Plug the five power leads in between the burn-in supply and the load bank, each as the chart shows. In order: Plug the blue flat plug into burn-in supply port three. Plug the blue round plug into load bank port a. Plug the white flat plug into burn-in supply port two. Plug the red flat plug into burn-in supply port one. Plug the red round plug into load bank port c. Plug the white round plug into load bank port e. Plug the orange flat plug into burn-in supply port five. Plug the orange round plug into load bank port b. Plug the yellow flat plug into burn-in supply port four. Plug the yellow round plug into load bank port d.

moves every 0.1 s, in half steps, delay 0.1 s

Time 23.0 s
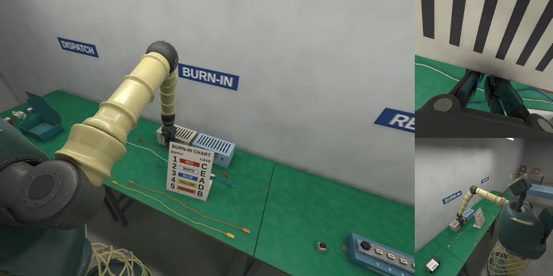C541 R447722480498600496592500460015e462560424

R500502500503500498500
hold
hold
R501500502
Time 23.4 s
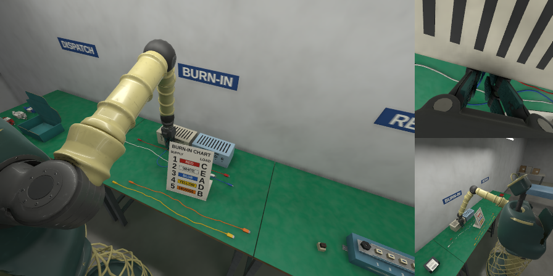C541 R447722480499600497592500460015e460560424

hold
R502500503
R502500506
R503500508
R504500509
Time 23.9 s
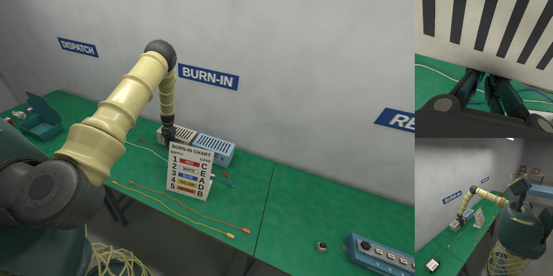C541 R447722480499600497592499460015e461560424

hold
hold
R502502506
R501502502
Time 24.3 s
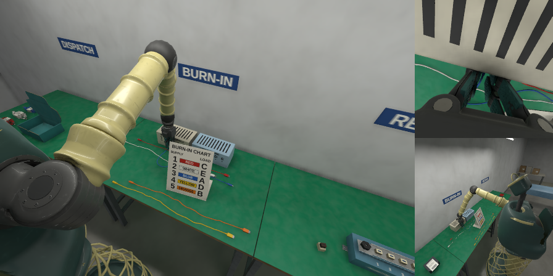C541 R447722480499600497592500460015e461560424

R500502500
hold
R499502498
hold
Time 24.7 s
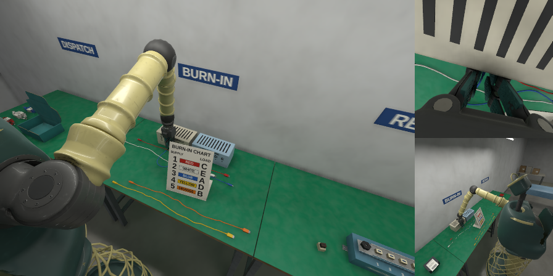C541 R447722480499600498592500460015e460560424

hold
hold
hold
R499500498
R498500497
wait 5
R498500497500500500514
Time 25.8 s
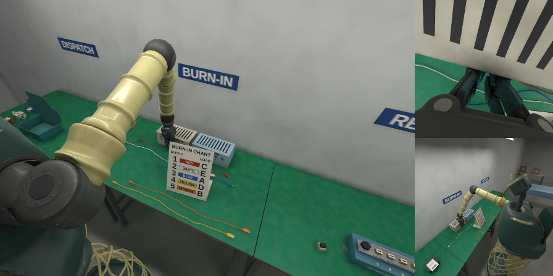C541 R447722480499600498592500460015e460559424

R498500497500500500511
hold
hold
hold
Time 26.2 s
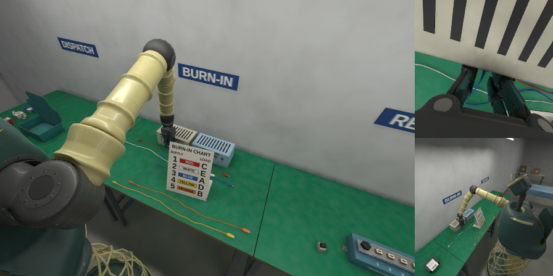C541 R447722480499600498592500460026e460559424

hold
R499484496
R499468491502500499504
R502452484
R508444476502504499508
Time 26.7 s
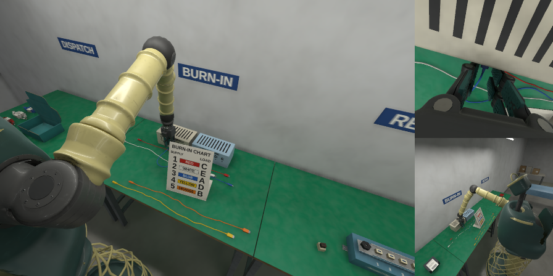C541 R447718479500600499592500460030e459553422

R525452469502516499500
R541466463502528499504
R547478462500532500500
R548484464498532501503
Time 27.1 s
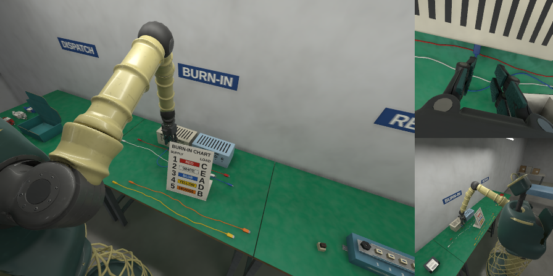C541 R453708472500600500585500447040e461543417

R549488465498532501500
R550492467500532500500
R553494467499532498503e526486485
R556492468499532498505e529486483
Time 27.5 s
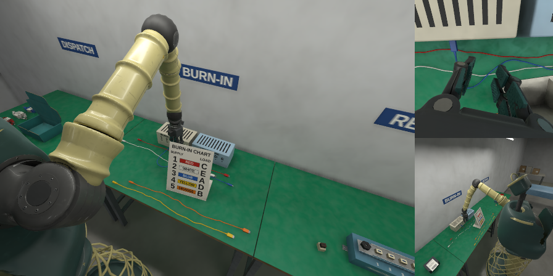C541 R464706464500600500569500428046e467539413

R563492468500532500500e531488482
R566494469500532500500e533490481
R570496468499532498500
R570500468499532498500
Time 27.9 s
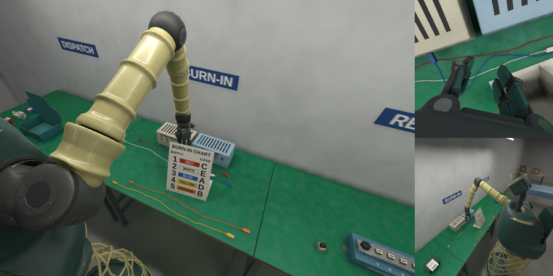C541 R478705457500600500550500413048e474536409

R563502472500528500500
R554500476500522500500
R540500481500516500500
R527500487499512498500
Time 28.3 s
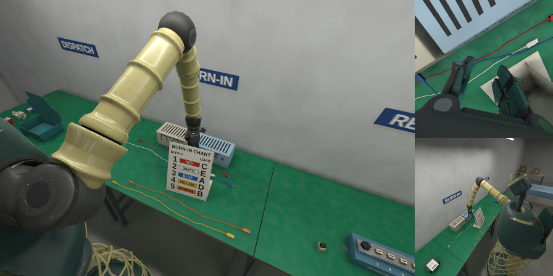C541 R491705451500600500532500405049e481536406

R513498494
R503498501500502500500
hold
hold
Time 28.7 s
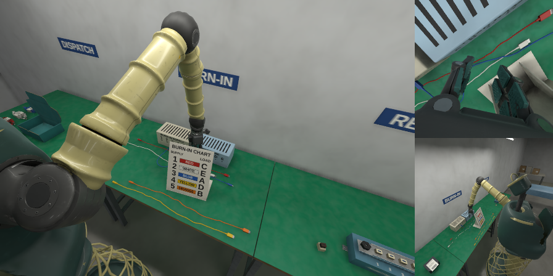C541 R494705450500600500528500404049e482536405

R510498493500504500500
R524498486500512500495
R542500480500518500500
R556504475499524498490
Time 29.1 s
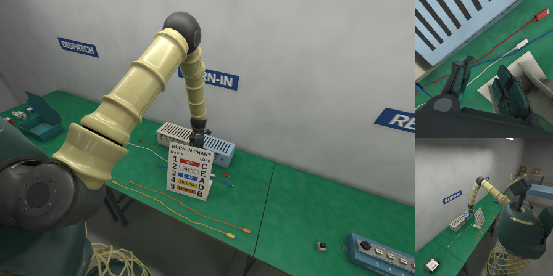C541 R498705448500600500522500403045e485536404

R567506470502530499500
R573508466502532499495
R577508461500532500500e550510474
R582510460499532498496e550514474
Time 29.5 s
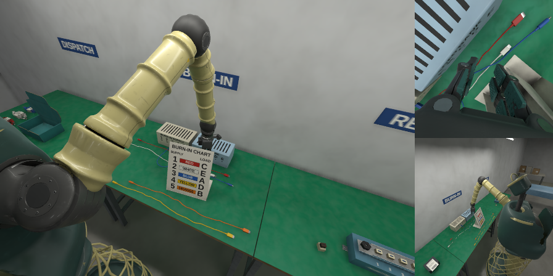C541 R512707442500600500501500400033e494538399

R583514459499532498500e550516474
R582518458500530500497e550520474
R576522452502530499500e549520472
R568526447502528499500
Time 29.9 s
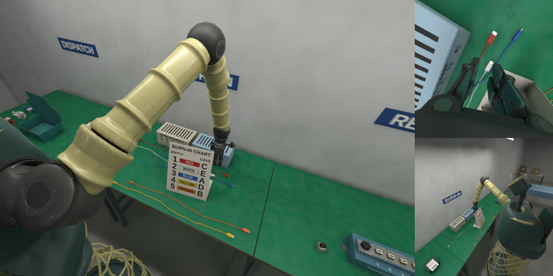C541 R531710433500600500477500403026e506542393

R558534442499524498500
R545540441499520498500
R526546449500512500500
R511544459500506500497
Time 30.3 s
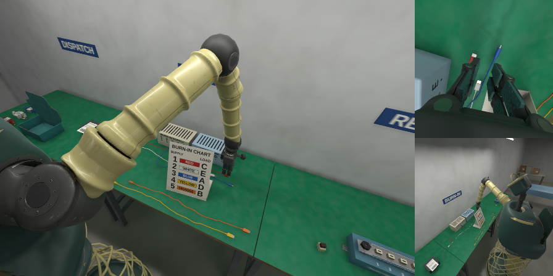C541 R542718420500600500461500408026e515549388

R502536470499502498497
R497526481
R496512493502500499500
R498504497
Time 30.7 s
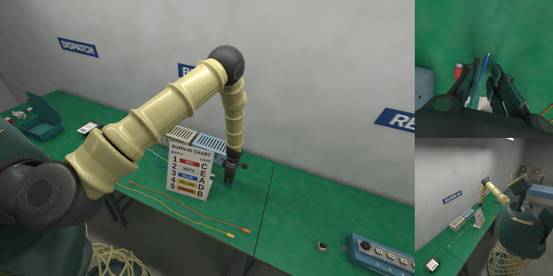C541 R543726415501600499459500409023e517553388

hold
hold
hold
hold
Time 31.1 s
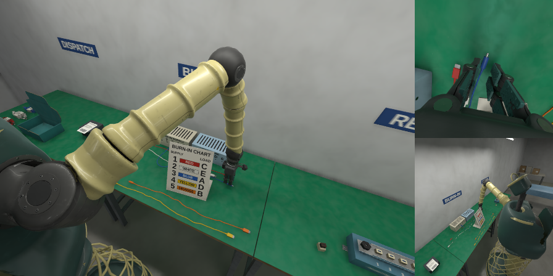C541 R543726415501600500459500409023e517554388

R497498499
hold
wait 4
R497496499
hold
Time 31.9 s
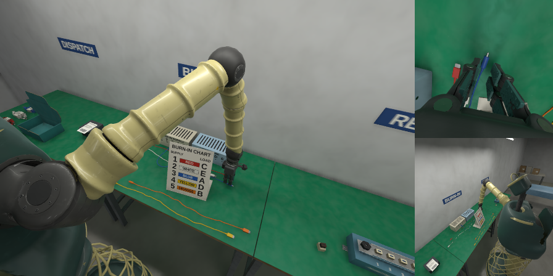C541 R543726415501600500459500409023e517553388

hold
hold
R496518505500504500500
R495534511498508501500
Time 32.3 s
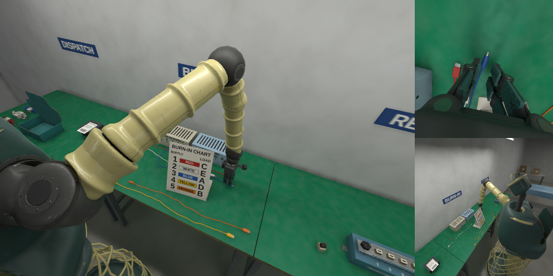C541 R542727415501600500458500409023e517555389

R494534509
R496524505
R497510499
R498502497
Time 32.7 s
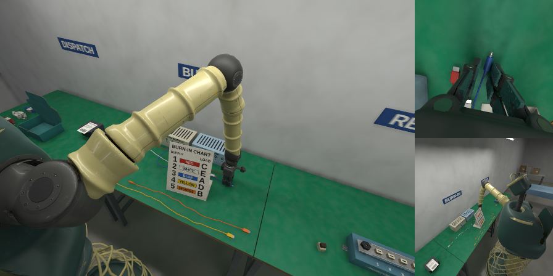C541 R542733416500600499456499410023e517560391

hold
hold
hold
R497502499
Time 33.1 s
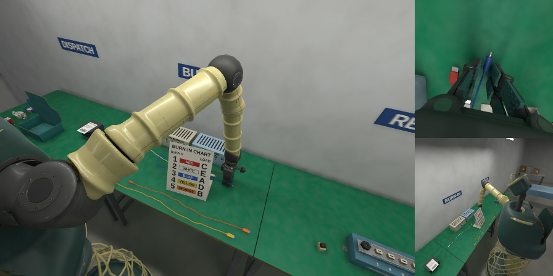C541 R542733416500600499456499410023e517560391

R497504499
hold
R501502502
R501504502
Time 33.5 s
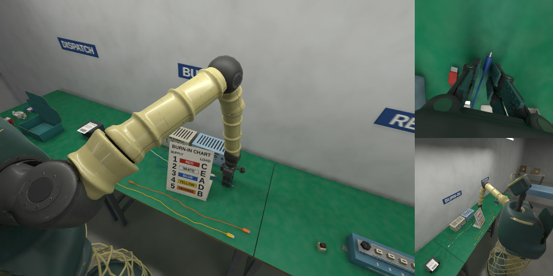C541 R542734416500600499456499410023e517561392

hold
hold
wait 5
R499496498500500500477
hold
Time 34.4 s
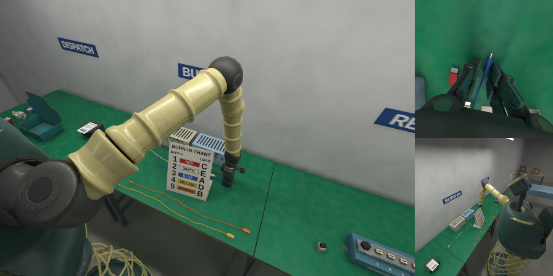C541 R542734416500600499456499410023e517561391

R497496499
hold
hold
hold
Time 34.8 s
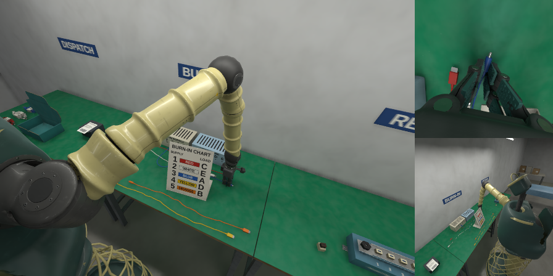C541 R542734416500600499456499410011e517561391

R499482503502498499500
R500464507502492499500
R498452516500484500500
R497450524500478500500
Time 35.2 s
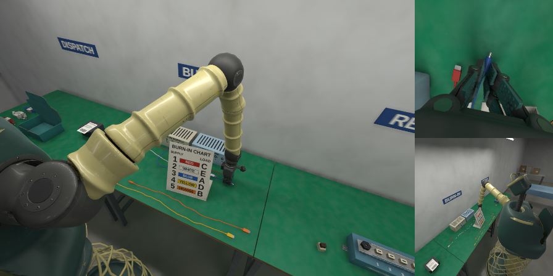C541 R542729417500600500460500408011e516555390

R487458535500472500500
R478470543500468500500
R472480545499466498500
R467484544500464500500
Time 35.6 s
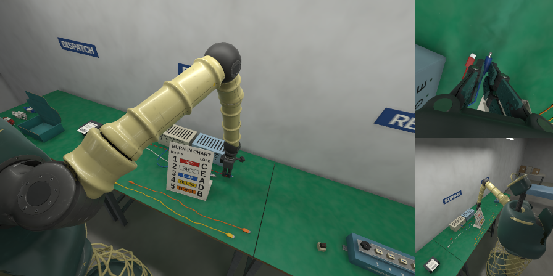C541 R539721425500600500481500402011e512550392

R459490539500464500500
R457494533500464500500
R456498524500464500500
R456498517500464500500
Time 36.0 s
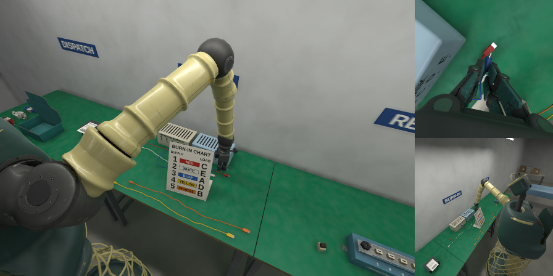C541 R530719433501600500508500400011e507549395

R455500515500464500500
R453500519500464500500
R453500519500464500500
R453502519500466500500
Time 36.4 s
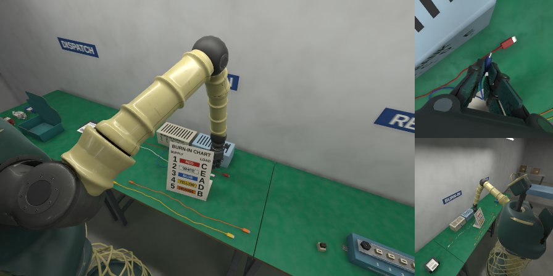C541 R521719437501600500535500406011e503549399

R452502518500466500500
R451502516500464500500
R452502518501464502500e489504509
R454504521500464500500e489506509
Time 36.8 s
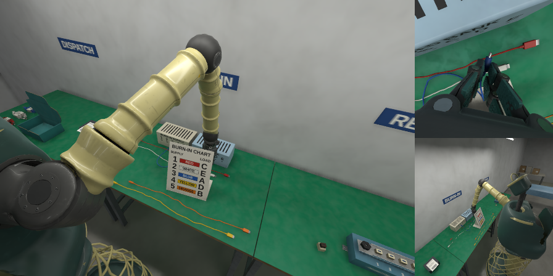C541 R510720441501600500559500419011e498549402

R451504523500464500500e483506514
R447504525500466500500
R444504528500466500500
R442504529500464500500
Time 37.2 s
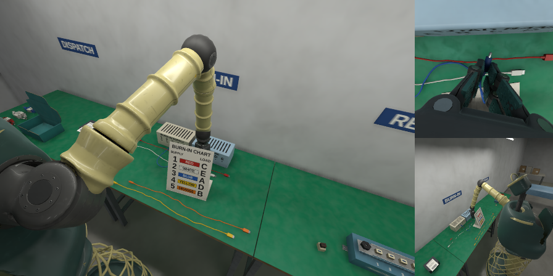C541 R500721447500600500578500437011e493551406

R448506530500468500500
R458508530501476502500
R469508525501482502500
R478506517500486500500
